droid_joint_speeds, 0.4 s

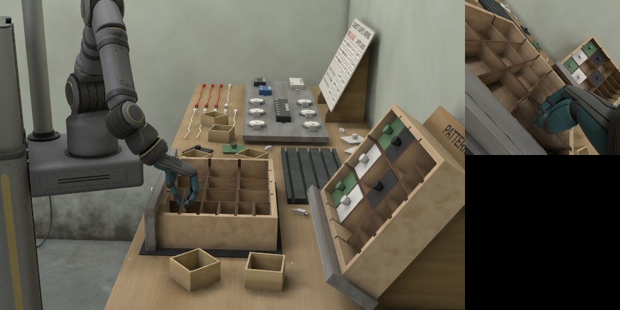R joints 76 24 -10 113 65 45 -116, 207 -400 71, 5 -3 -100, 95 -31 5, 0, tips 12 32 104, 17 44 105, 4 44 105. Torso joints 530. Base. Camera -85 -1601 593, 30 90 -32, 95 -31 1

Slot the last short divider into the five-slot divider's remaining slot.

[0.00, 0.01, 0.00, 0.00, 0.01, -0.01, -0.01, 1.00, 0.000, 0.000, 0.000, 0.000, 0.000, 0.000, 0.000, 0.000, 0.000, 0.000, 0.000, 0.000, 0.000]
